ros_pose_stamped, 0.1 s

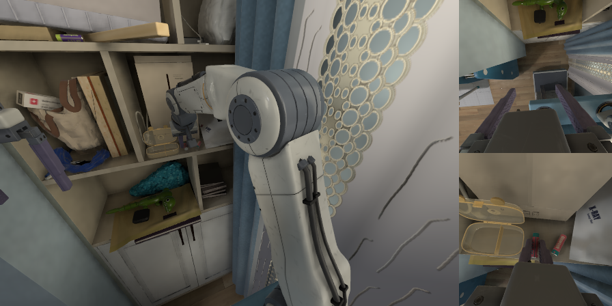R 827 -82 26, 58 0 -82, 0 -100 1, 13. L 572 211 119, 0 0 -100, 0 -100 0, 80. Camera 244 -34 324, 79 -32 -52, -37 -93 0
right_pose: {position: {x: 0.8267, y: -0.0825, z: 0.0261}, orientation: {x: 0.953, y: 0.001, z: 0.302, w: 0.002}}
right_gripper: {position: 0.0131}
left_pose: {position: {x: 0.5718, y: 0.2112, z: 0.1189}, orientation: {x: -1.000, y: 0.000, z: 0.000, w: 0.000}}
left_gripper: {position: 0.0800}

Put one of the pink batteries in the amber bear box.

right_pose: {position: {x: 0.8250, y: -0.0801, z: 0.0476}, orientation: {x: 0.953, y: 0.001, z: 0.302, w: 0.002}}
right_gripper: {position: 0.0094}
